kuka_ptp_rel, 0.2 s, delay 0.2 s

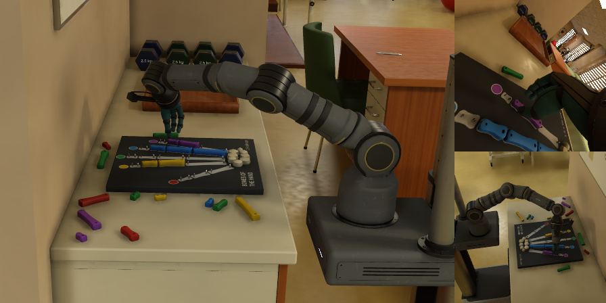R joints -3 57 -51 60 -2 69 82, 507 -322 53, -4 -9 -99, -35 -93 10, 25, tips 13 20 105, 18 58 105, 3 58 106. Torso joints 513. Base. Camera 466 1422 658, -6 -93 -35, -100 5 4

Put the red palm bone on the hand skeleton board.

PTP_REL {A1 -5.01, A2 -2.15, A3 0.25, A4 3.08, A5 -1.51, A6 -2.16, A7 -0.68}
GRIP(29.0)
